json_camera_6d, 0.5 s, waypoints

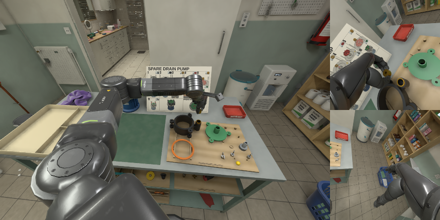R 502 119 28, 2 75 66, 71 -47 52, 96, tips 15 -12 123, 21 106 124, 4 106 125, -13 107 122, -28 104 102. L 187 1 660, 2 75 66, -55 55 -62, 17, tips 15 -31 123, 24 -63 125, 7 -63 125, -10 -42 56, -22 -41 51. Base. Head 45 40. Camera 565, -2 -75 -66
{"right": {"position": [0.502, 0.119, 0.028], "rotation": [-0.707, -0.457, 0.540, 0.707, -0.474, 0.524], "gripper": 0.096, "thumb": [0.015, -0.012, 0.123], "index": [0.021, 0.106, 0.124], "middle": [0.004, 0.106, 0.125], "ring": [-0.013, 0.107, 0.122], "little": [-0.028, 0.104, 0.102]}, "left": {"position": [0.187, 0.001, 0.660], "rotation": [0.832, 0.351, -0.429, -0.554, 0.555, -0.621], "gripper": 0.017, "thumb": [0.015, -0.031, 0.123], "index": [0.024, -0.063, 0.125], "middle": [0.007, -0.063, 0.125], "ring": [-0.010, -0.042, 0.056], "little": [-0.022, -0.041, 0.051]}, "base": [0.000, 0.000, 0.000], "head": [0.787, 0.698]}

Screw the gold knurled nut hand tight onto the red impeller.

{"right": {"position": [0.501, 0.119, 0.028], "rotation": [-0.707, -0.456, 0.540, 0.707, -0.475, 0.524], "gripper": 0.096, "thumb": [0.015, -0.012, 0.123], "index": [0.021, 0.106, 0.124], "middle": [0.004, 0.106, 0.125], "ring": [-0.013, 0.107, 0.122], "little": [-0.028, 0.104, 0.102]}, "left": {"position": [0.011, -0.077, 0.694], "rotation": [0.978, 0.126, -0.165, -0.207, 0.647, -0.734], "gripper": 0.002, "thumb": [0.017, -0.048, 0.117], "index": [0.023, -0.055, 0.122], "middle": [0.006, -0.056, 0.122], "ring": [-0.010, -0.042, 0.057], "little": [-0.021, -0.040, 0.051]}, "base": [0.000, 0.000, 0.000], "head": [0.786, 0.698]}
